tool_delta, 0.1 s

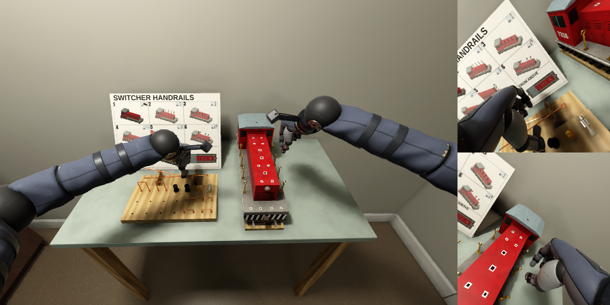R 179 400 494, -5 100 5, -2 -5 100, 4, tips 15 32 125, 16 60 125, 6 43 74, -10 40 66, -21 39 59. L -147 493 482, 0 100 0, 3 0 -100, 24, tips 17 -19 107, 17 -72 108, 6 -44 74, -10 -40 66, -21 -39 59. Base. Camera 1374, 0 65 76, 100 0 0

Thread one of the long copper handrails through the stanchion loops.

R500500500t500500499i500500500m500500499r500500500l500500500 L499500504500500500486t501489500i501510500m500500500r500500500l500500500 B500500500
